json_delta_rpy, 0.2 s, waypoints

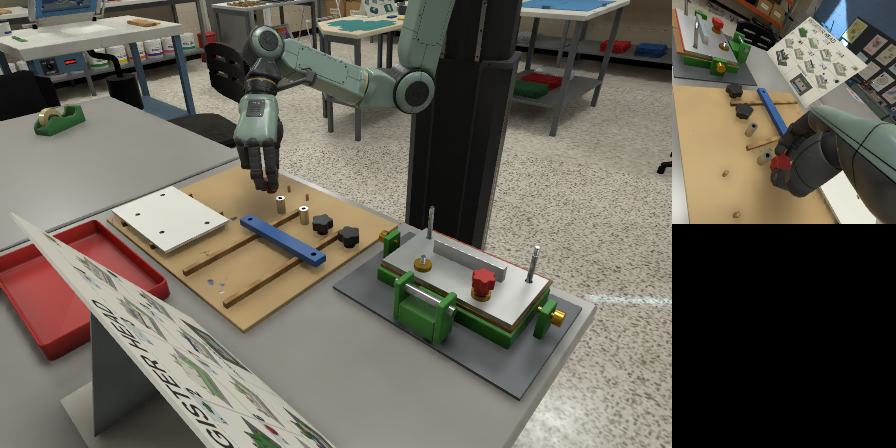R 475 -205 990, 1 1 -100, 91 41 1, 22, tips 19 35 148, 31 75 150, 8 77 150, -13 52 68. Base. Camera 1106 341 1399, -72 -45 -54, -51 86 -3

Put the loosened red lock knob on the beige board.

{"arm": {"position": {"x": -6.1, "y": -25.7, "z": -42.6}, "rotation": {"roll": -0.6, "pitch": 0.3, "yaw": 0.0}, "grip": 0.07, "thumb": {"thumb_x": 0.6, "thumb_y": 13.6, "thumb_z": -3.3}, "index": {"index_x": -0.1, "index_y": -3.7, "index_z": -1.2}, "middle": {"middle_x": -0.4, "middle_y": -8.1, "middle_z": -3.2}, "ring": {"ring_x": 0.0, "ring_y": -0.9, "ring_z": -0.1}}, "base": {"forward": 0.2, "left": 0.0, "turn_left": 0.0}}
